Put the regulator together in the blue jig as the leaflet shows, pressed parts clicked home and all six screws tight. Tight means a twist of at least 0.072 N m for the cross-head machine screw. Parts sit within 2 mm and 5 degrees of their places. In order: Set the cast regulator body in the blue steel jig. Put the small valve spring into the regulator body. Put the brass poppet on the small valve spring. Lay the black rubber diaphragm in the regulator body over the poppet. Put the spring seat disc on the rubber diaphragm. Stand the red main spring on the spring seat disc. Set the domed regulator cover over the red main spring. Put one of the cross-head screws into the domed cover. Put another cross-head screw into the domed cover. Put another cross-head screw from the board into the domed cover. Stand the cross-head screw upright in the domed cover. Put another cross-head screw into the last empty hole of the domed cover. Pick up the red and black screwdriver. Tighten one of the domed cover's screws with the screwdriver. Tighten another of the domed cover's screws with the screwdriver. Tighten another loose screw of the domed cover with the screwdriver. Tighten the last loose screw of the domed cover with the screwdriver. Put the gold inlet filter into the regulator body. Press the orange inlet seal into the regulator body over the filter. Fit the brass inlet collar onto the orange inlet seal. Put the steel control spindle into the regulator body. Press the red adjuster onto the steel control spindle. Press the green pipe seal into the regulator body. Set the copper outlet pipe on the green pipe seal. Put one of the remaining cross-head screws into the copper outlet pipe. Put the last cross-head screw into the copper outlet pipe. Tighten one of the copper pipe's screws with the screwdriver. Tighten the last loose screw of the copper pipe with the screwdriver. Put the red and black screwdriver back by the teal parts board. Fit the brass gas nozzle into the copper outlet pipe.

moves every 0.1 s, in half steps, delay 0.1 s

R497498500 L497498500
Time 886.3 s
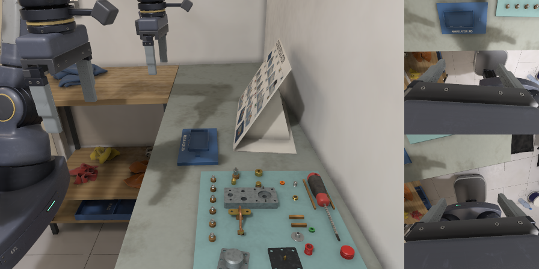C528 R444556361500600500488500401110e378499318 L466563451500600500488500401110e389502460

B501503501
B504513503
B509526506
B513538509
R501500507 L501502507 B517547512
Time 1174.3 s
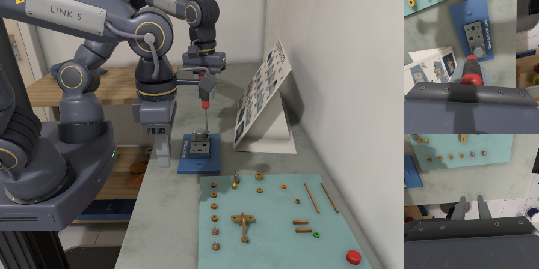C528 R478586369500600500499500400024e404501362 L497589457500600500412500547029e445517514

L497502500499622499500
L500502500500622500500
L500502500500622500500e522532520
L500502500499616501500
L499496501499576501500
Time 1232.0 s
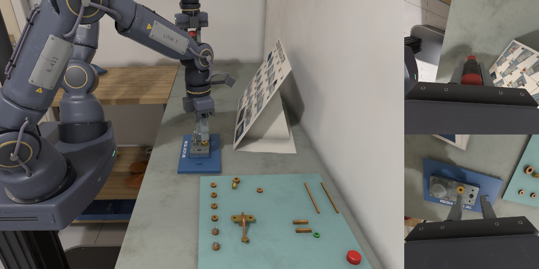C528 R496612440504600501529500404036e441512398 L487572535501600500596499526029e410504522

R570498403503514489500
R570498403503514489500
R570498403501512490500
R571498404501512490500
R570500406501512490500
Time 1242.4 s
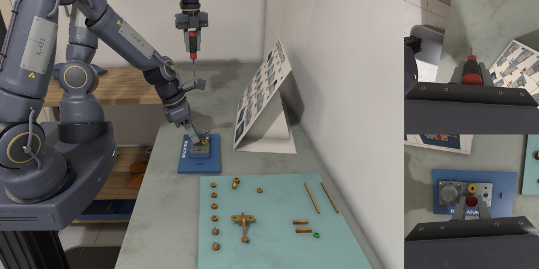C528 R489619450537593503509500400023e425507415 L487572535501600500596499526029e410504522

hold
hold
R499498499500500500514
R499498499500500500507
hold
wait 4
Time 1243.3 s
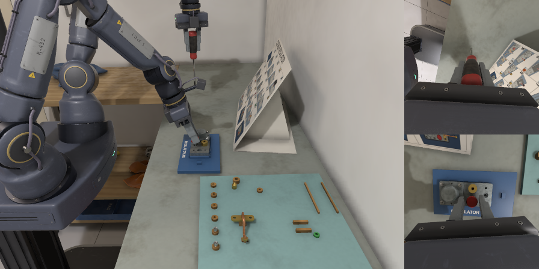C528 R489619450537593503509500400030e425507415 L487572535501600500596499526029e410504522

hold
R497484497
R501468493
R520460469500506503500
R540468441500512506500
R557480418500514506500
R563490410500514506493
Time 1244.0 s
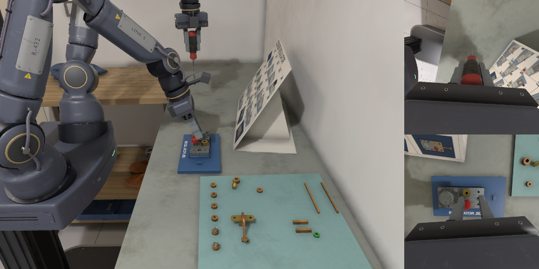C528 R493613444535594502505500400030e426505408 L487572535501600500596499526029e410504522

R563498407500516506500
R563498407500516506500
R563500410500514506500
R564500409500514506500
R564500409501514504500
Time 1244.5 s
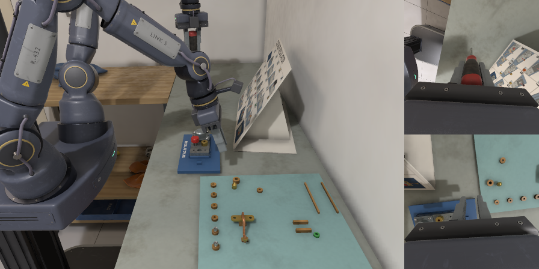C528 R512612419529596497491500400023e437509395 L487572535501600500596499526029e410504522

R564498409501514504500
R563498410501514504500
R563498410500514506500
R563500410500514506500
R564500409501514504500
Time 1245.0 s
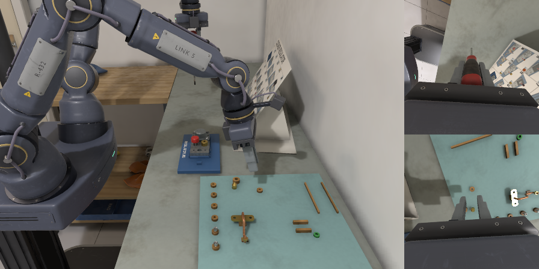C528 R529612396524597495479500402023e448518386 L487572535501600500596499526029e410503522

R564500411501514504500
R564498409501514504500
R563502413501514504500
R562508411501516504500
R557526418501514504500
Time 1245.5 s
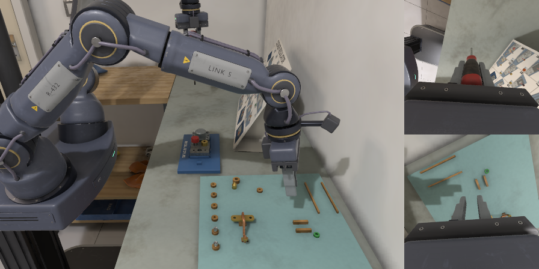C528 R544612375519598494468500405023e458529380 L487572534501600500596499526029e409503522

R550542431500510503500
R530546459500506500500
R511542483
R500522497
R497508500
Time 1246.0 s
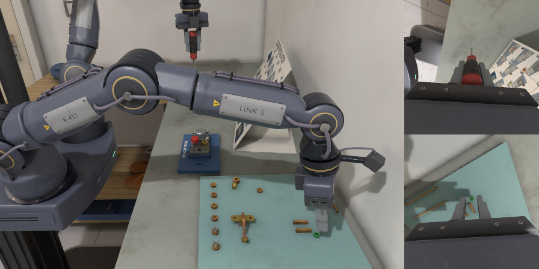C528 R554621361516599493460500408023e468548375 L487572534500600500596500526029e409503522

hold
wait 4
R499498501
hold
hold
hold
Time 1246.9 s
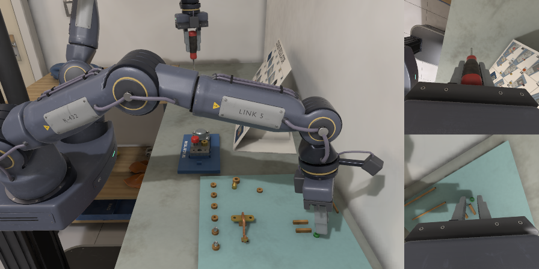C528 R554623362516598493460500408023e468548375 L487572534501600500596499526029e409503522

R494512500
R494524500
R496528499
R497524500500500500492
R497516500
R497506500
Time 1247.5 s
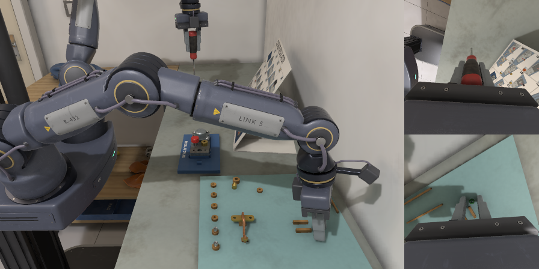C528 R554628362516598493460500408023e469550375 L487572534501600500596499526029e409503522

R499500499
hold
hold
hold
R497498500500500500493
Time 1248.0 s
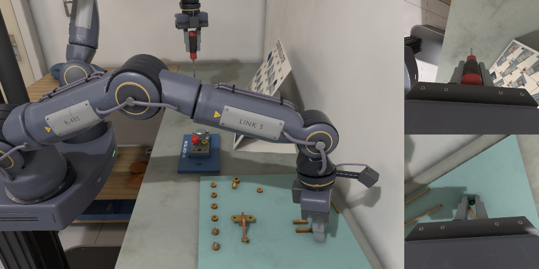C528 R554629362516598493460500408015e469550375 L487572534501600500596499526029e409503522

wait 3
R497498500500500500496
hold
hold
R497480500
R496456501
R490426510
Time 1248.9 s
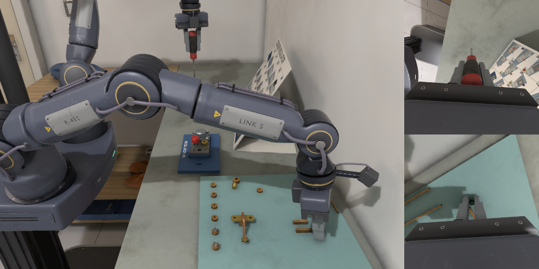C528 R554628362516599493460500408011e469550375 L487572534501600500596499526029e409503522

R477414525
R457430553
R439460577
R427486591
R424494594
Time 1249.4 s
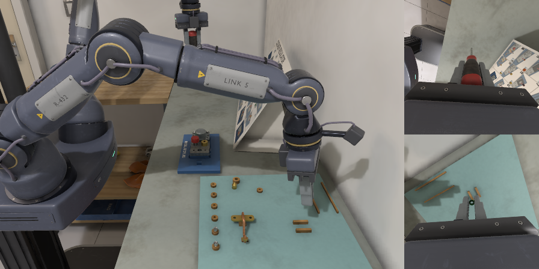C528 R546612371516598493460500408011e461533379 L487572534500600500596500526029e409503522

R424498594501502501500
R424498594
R423498596
R426498593
R426498593
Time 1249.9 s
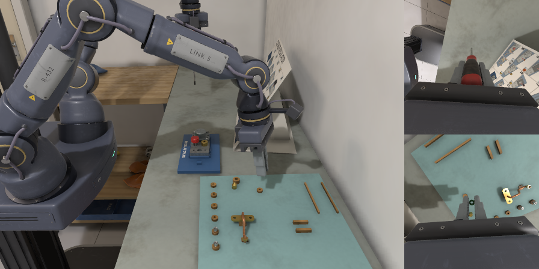C528 R527611396516598493459500409011e449518389 L487572535500600500596500526029e410504522

R426500593
R427500591
R426500593500502500500
R426498596
R426502593
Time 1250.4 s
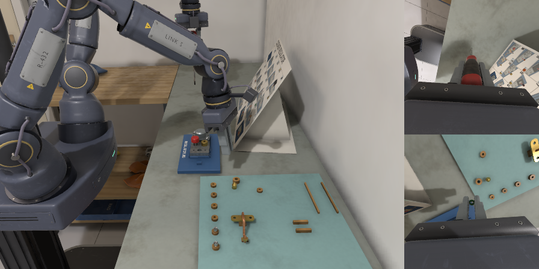C528 R507611423516598493459500409011e436510402 L487572535500600500596500526029e410504522

R429518587
R436534580
R457544551
R480544522
R496528501
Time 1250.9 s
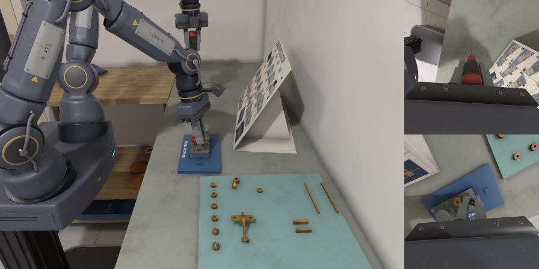C528 R493617441516598492459500409011e433510412 L487572535501600500596499526029e410504522

hold
hold
hold
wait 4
R499500496
hold
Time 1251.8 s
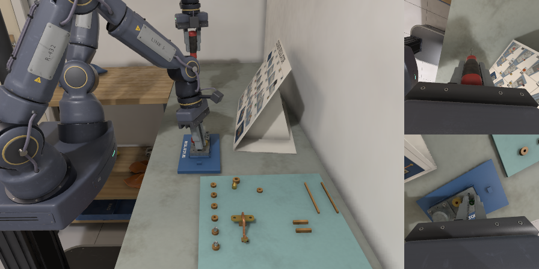C528 R493621442516598493459500409011e434511414 L487572535501600500596499526029e410504522

hold
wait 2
R499502499
R499506499
R499508499
R499506499
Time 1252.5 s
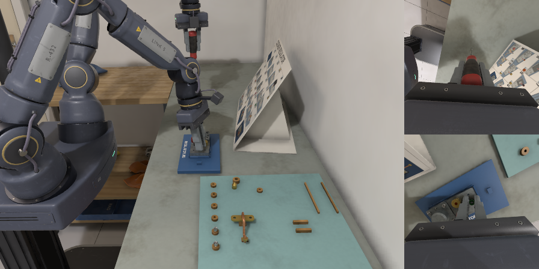C528 R493622441516598493459500409011e434512414 L487572535501600500596499526029e410504522

R499506499
hold
R497502497
hold
R499500499
hold
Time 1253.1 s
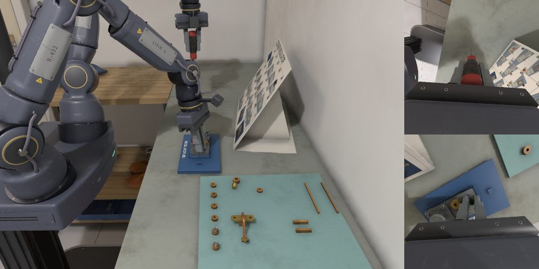C528 R493623441516598493459500409011e435512414 L487572535501600500596499526029e410504522

R499500499500500500515
R499500499500500500507
hold
hold
hold
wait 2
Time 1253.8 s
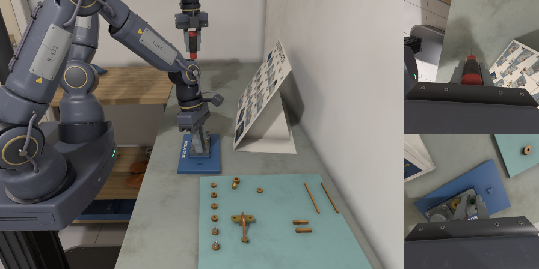C528 R493623442516598493459500409018e435512415 L487572535501600500596500526029e410504522

hold
R497482497
R497464494500502500500
R503444483501506501500
R510442465501514501500
R522458428504536504500
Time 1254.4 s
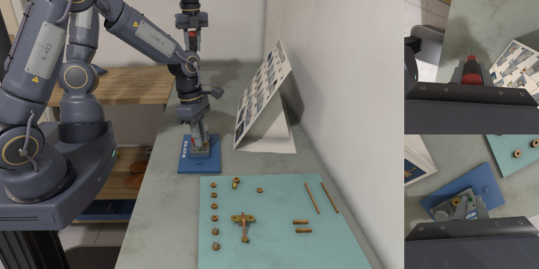C528 R493616439515599493456500410018e433510412 L487572535501600500596499526029e410504522

R531480391504558507500
R538496370506566509500
R539498369507562507500
R538500370507558504500
R538498373506556503500
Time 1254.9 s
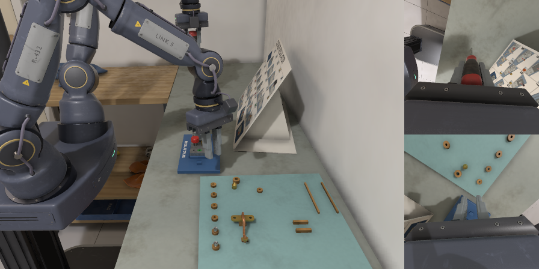C528 R502612412505600493419500441018e436509401 L487572535501600500596499526029e410504522

R538498370507558504500
R539500374508558503500
R538504376510560501500
R535506390508558500500
R525512420506538500500
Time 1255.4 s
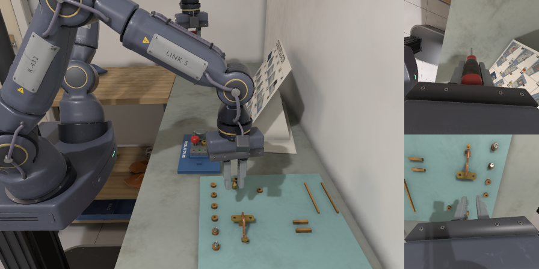C528 R512612380500600499401500489018e444514389 L487572534501600500596499526029e410504522

R515516449
R506512477500502500500
hold
hold
R497498500499500499500
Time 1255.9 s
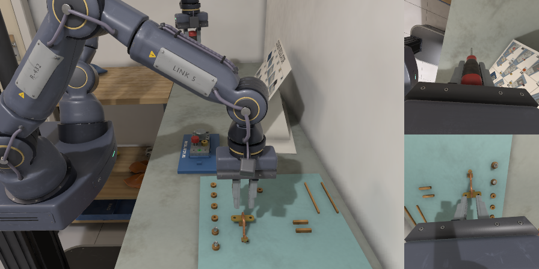C528 R516615370499600501400499502018e449518384 L487572534501600500596499526029e410503522

hold
hold
hold
R497516500
R497534500
R497544500
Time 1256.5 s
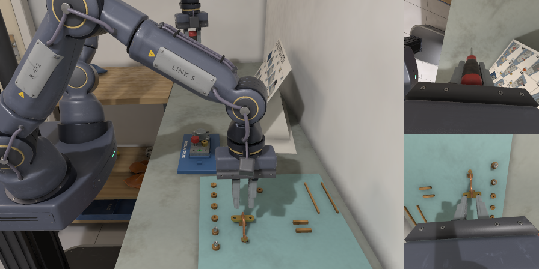C528 R515616370500600500400500502018e449518384 L487572534501600500596499526029e410503522

R497536500500500500491
R497522500
R500508500
hold
hold
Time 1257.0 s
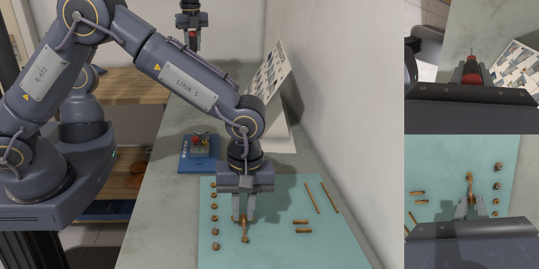C528 R515624370500600500400500502011e452521384 L487572534501600500596499526029e410503522

hold
R497500500500500500492
hold
hold
hold
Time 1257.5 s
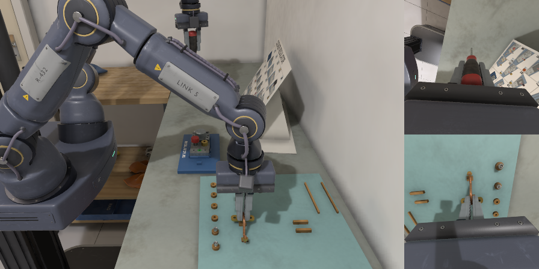C528 R515624371500600500400500502004e452521384 L487572534501600500596499526029e410503522

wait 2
R497480500
R496458501
R493428513
R487416530
R477432562
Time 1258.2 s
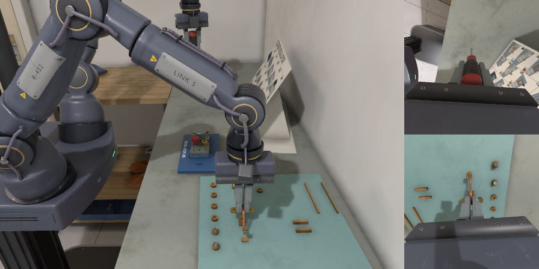C528 R515616372500600500400500502004e448518385 L487572534500600500596500526029e410504522

R467462592500502500500
R461484609
R461494609
R461500609499500501500
R460500610
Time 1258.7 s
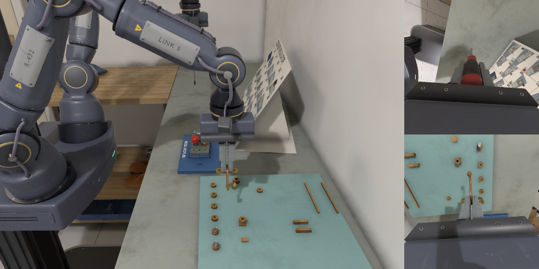C528 R507607394500600500400500503004e438510394 L487572535500600500596500526029e410504522

R458500611
R460498613500502500500
R460500610
R460506610
R464522600
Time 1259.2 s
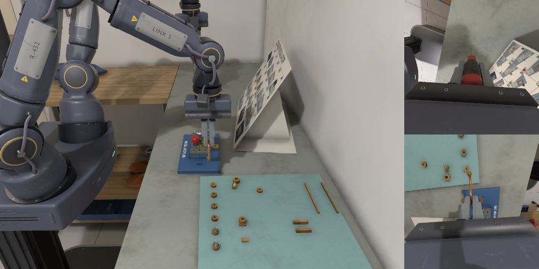C528 R497607425500600498400500504004e431508409 L487572535501600500596499526029e410504522

R467540589
R480548554
R491544517
R497528500
hold
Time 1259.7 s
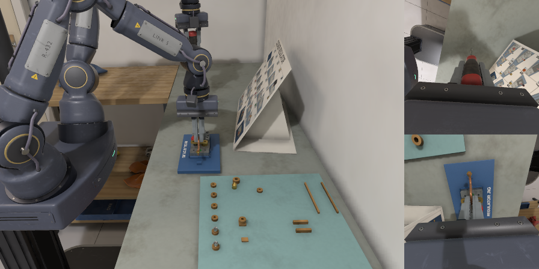C528 R491617440499600498400499504004e433512418 L487572535501600500596499526029e410504522

hold
hold
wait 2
R499502499
R500506497499502499500
R500510497
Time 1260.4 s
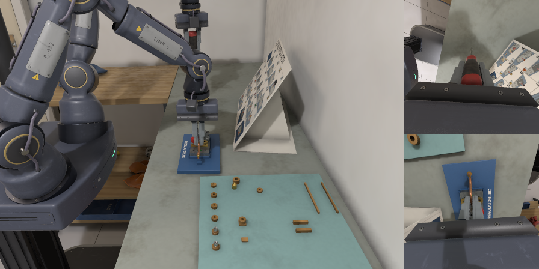C528 R491618441500600498400500504004e433512418 L487572535501600500596499526029e410504522

R499510499
R497510497
R497510497
R499510499
R499508499
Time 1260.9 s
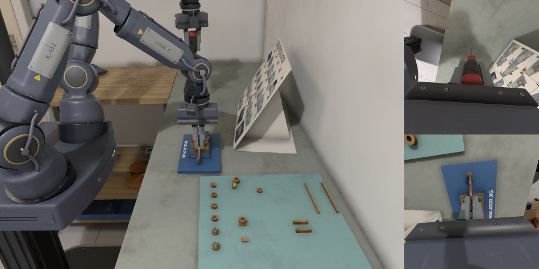C528 R492621440500600498400500504004e434513419 L487572535501600500596499526029e410504522

R499504499
R499498499
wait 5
R497498497500500500515
R497498497500500500508
hold
hold
hold
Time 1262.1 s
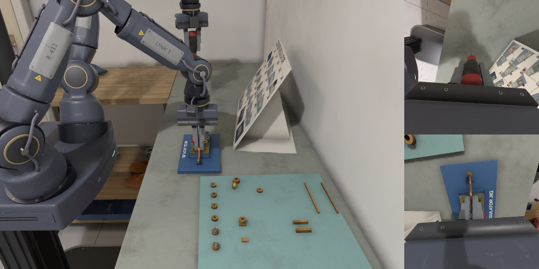C528 R492622440500600498400500504005e434514420 L487572535501600500596499526029e410504522

hold
R499500499
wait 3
R499478499
R497460494500498500507
R502450476501490499500
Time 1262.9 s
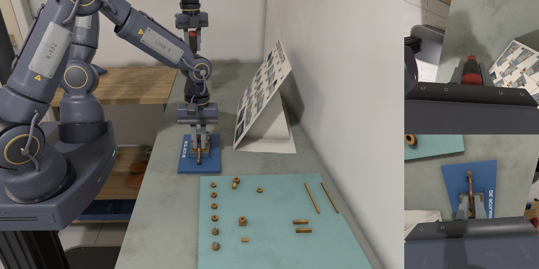C528 R492619440500600498400500504012e434513419 L487572535500600500596500526029e410504522

R503458455500482500500
R508472434500470500500
R506488424501462501500
R508496411501458501500
R509498404500460500500
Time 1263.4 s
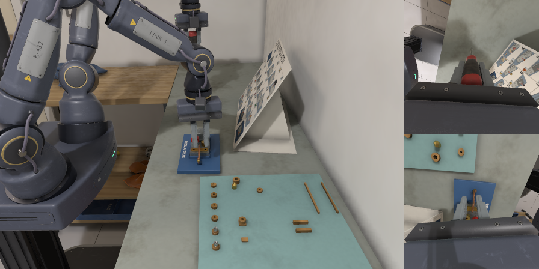C528 R493612427500600499402500481019e432508408 L487572535501600500596500526029e410504522

R509498395500460500500
R511498394501458499500
R511500394500458500500
R511500394500460500500
R511500394500458500500
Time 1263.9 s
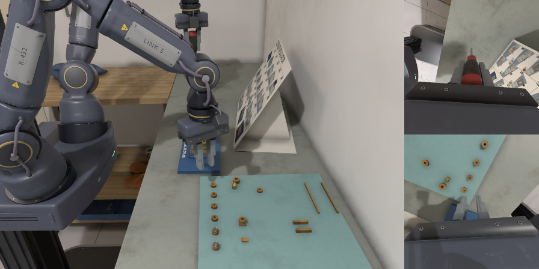C528 R496612400500600499415500447019e433507391 L487572535501600500596499526029e410504522

R511498394500458500500
R509500401500458500500
R509504407500460500500
R508514417500464500500
R506524427500470500500
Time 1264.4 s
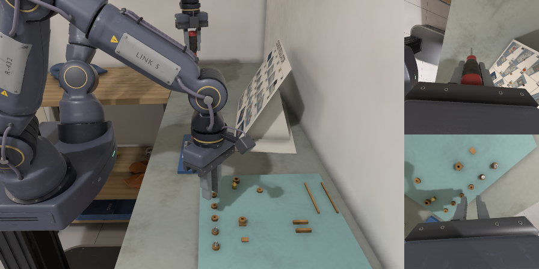C528 R499613375500600500440500420019e434509377 L487572534501600500596499526029e410504522

R503534449500482500500
R502538470
R500526492
R499510499
hold
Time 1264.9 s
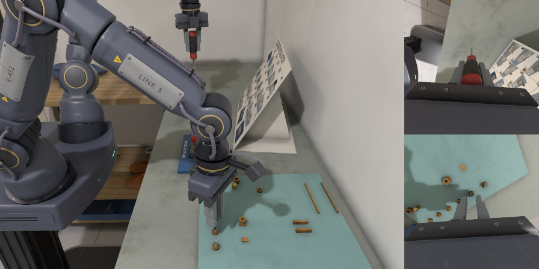C528 R500620366500600500449500414019e439513371 L487572534501600500596499526029e410504522

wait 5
R499498501
hold
hold
hold
R497512500
R497526500
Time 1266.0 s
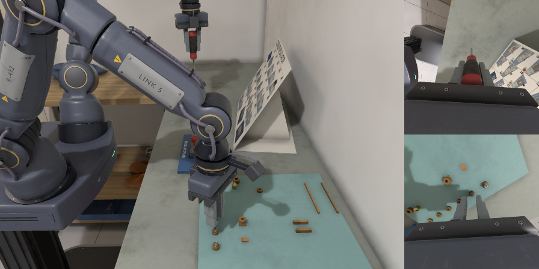C528 R500620366500600500449500414019e439513372 L487572534501600500596499526029e410504522

R497532500
R499526499500500500493
R499516499
hold
hold
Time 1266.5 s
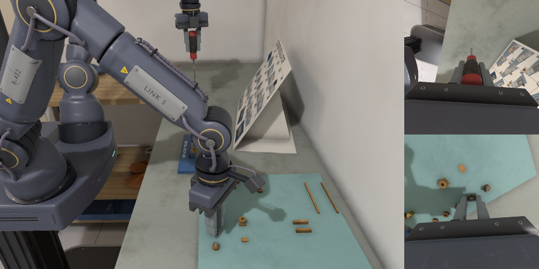C528 R500627366500600500449500414012e442515372 L487572534501600500596499526029e410504522

hold
R497500500500500500488
hold
hold
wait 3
R497480500
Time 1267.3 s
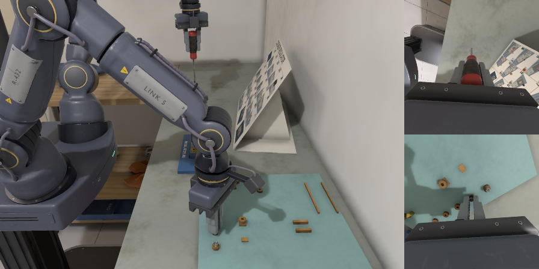C528 R500627366500600500449500414008e442515372 L487572534501600500596499526029e410504522

R497458503500498500500
R498426513500490500500
R498412530500484500500
R497430565500480500500
R492460598500476500500
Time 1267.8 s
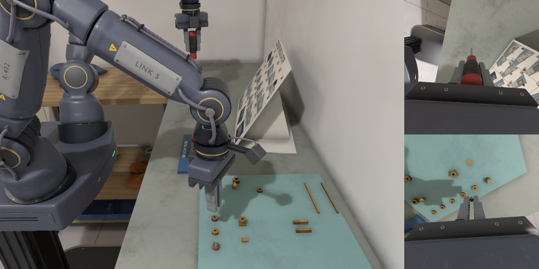C528 R500611372501600500457500410008e434509373 L487572534501600500596499526029e410504522

R491486616499476501500
R491494619500480500500
R489498620500482500500
R491500619501482501500
R491500619501480501500
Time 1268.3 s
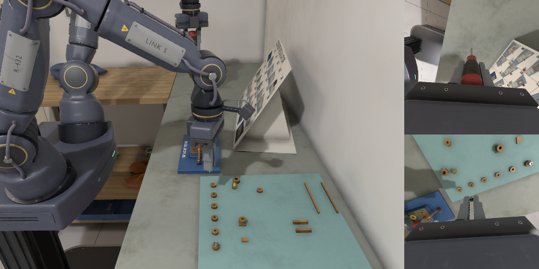C528 R498609400500600499473499404008e434508382 L487572535501600500596499526029e410504522

R491500619501480499500
R491500616501480499500
R491502616501480499500
R492516612500482500500
R492532603501484499500
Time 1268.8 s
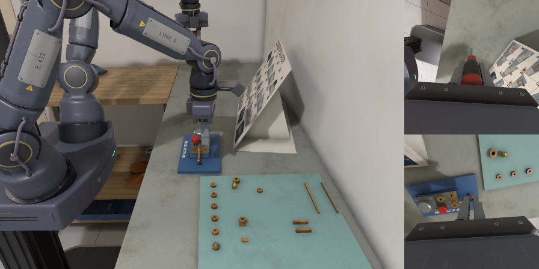C528 R496610430500600500490500400008e438510395 L487572535501600500596499526029e410504522

R494544565503490500500
R496542527
R496528504
hold
hold
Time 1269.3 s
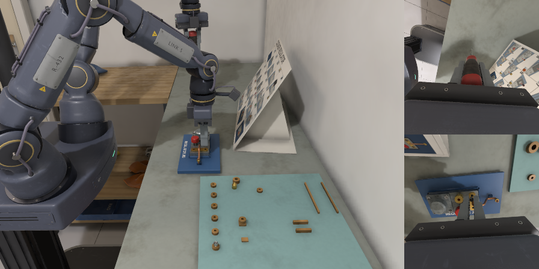C528 R495619442500600501496500400008e443515404 L487572535501600500596500526029e410504522

hold
R500498497
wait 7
R497500497
R497504497
R497508497
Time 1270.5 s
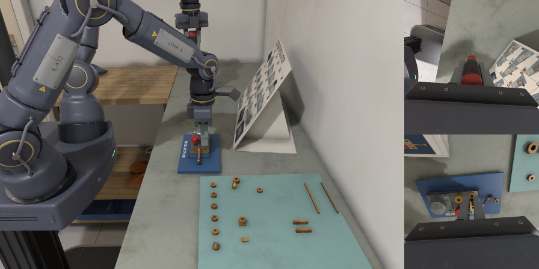C528 R496619442500600501496501400008e443515404 L487572535501600500596499526029e410504522

R499510499
R499510499
R499510499
R497498497
R497498497
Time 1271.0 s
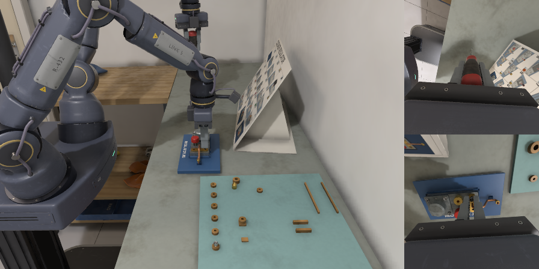C528 R496620442500600501496501400008e444515405 L487572535501600500596499526029e410503522

hold
hold
hold
hold
R497494497
R497490497
